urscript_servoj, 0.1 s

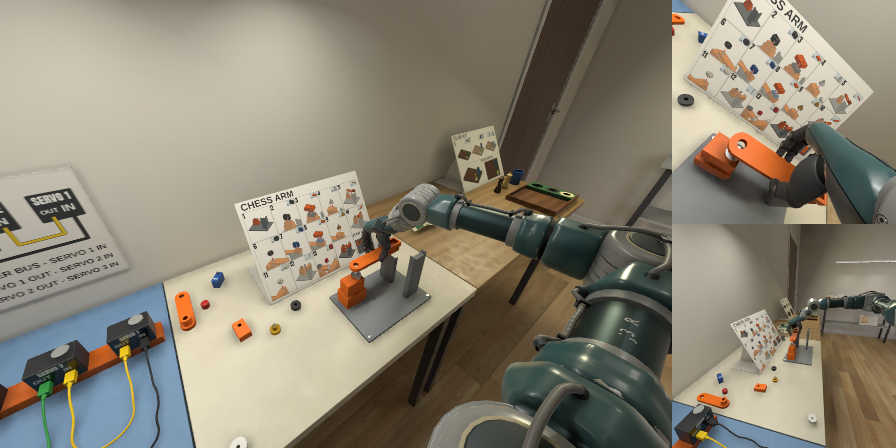R joints 74 102 -79 102 83 -48 13, 436 -530 918, 0 -2 -100, 99 -16 0, 30, tips 15 22 124, 24 67 126, 6 68 125, -10 43 56, -22 42 51. Torso joints 628. Base. Head -44 33. Camera 115 -68 1370, 60 -58 -54, -70 -72 0
servoj([1.2932, 1.7783, -1.3857, 1.7797, 1.4562, -0.8430, 0.2197])
rq_move(174)
set_thumb([0.015, 0.022, 0.124])
set_index([0.024, 0.067, 0.126])
set_middle([0.006, 0.068, 0.125])
set_ring([-0.010, 0.043, 0.056])
set_little([-0.022, 0.042, 0.051])
set_torso([0.628])
set_base([0.000, 0.000, 0.0000])
set_head([-0.7694, 0.5699])

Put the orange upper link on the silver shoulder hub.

servoj([1.2899, 1.7786, -1.3901, 1.7800, 1.4543, -0.8363, 0.2201])
rq_move(213)
set_thumb([0.017, 0.045, 0.118])
set_index([0.022, 0.055, 0.122])
set_middle([0.005, 0.058, 0.121])
set_ring([-0.011, 0.042, 0.056])
set_head([-0.7677, 0.5699])
